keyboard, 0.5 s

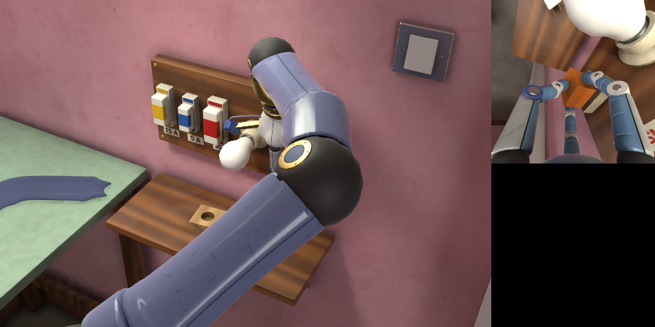R 83 660 890, 17 95 26, 49 -31 81, 33, tips 0 -17 147, 28 7 149, -27 9 150. Camera 1672, 0 60 80, 100 0 0

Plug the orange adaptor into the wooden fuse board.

> d4 w7 x14 thumb 0 13 -5 index -1 0 0 middle 0 2 0
